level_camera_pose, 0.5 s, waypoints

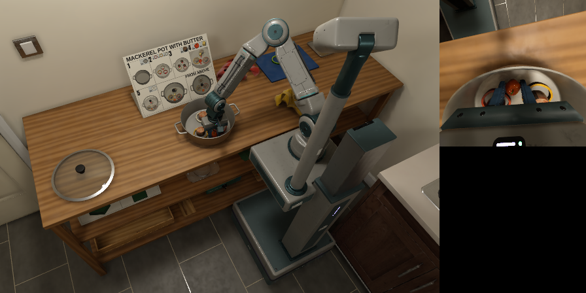R 14 1183 918, 0 100 0, -94 0 -35, 32. Base. Camera 1207, 3 81 58, 100 -3 0
R504796480500600500406500465032 B500500500

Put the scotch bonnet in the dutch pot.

R504797480500600500406500465031
